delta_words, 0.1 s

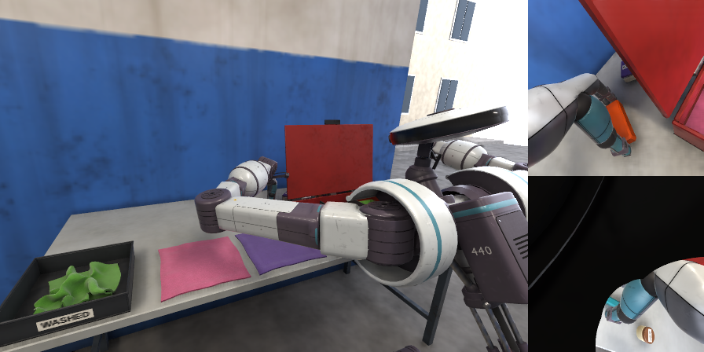R 868 441 1332, 19 98 8, -91 21 -35, 61, tips 21 17 153, 30 99 155, 6 99 155. L 50 506 1254, 0 100 0, -9 0 -100, 104, tips 21 5 153, 30 -119 157, 6 -121 155. Base. Camera 1361, 1 28 96, 100 -2 0

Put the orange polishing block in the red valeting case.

R right 0 close 1t500499500i500500500m500500500 L right 0 close 1t500501500i500493498m500504500 B500500500
